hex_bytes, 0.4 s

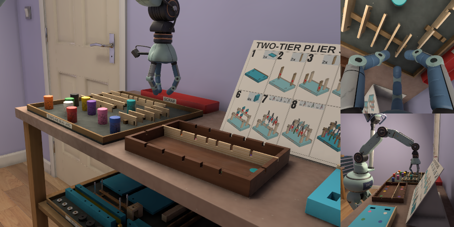R -22 185 977, 0 100 -1, 66 0 75, 32, tips 0 -24 146, 21 12 147, -21 12 147. Base. Camera 280, 1 26 97, 100 -4 0

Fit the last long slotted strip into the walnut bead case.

BD496B7FC800800800C53800800800800800800800800800800800800
